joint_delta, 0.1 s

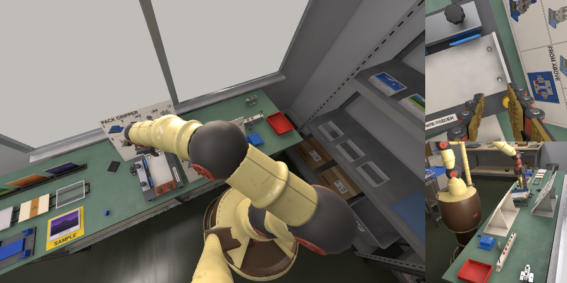R joints -52 -5 68 66 -11 41 149, 426 447 190, 20 6 -98, 98 0 20, 31. Torso joints 254. Base. Camera 39 188 946, 47 -7 -88, -13 -99 0

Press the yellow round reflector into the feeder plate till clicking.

R469496485499501525497540 B500500500
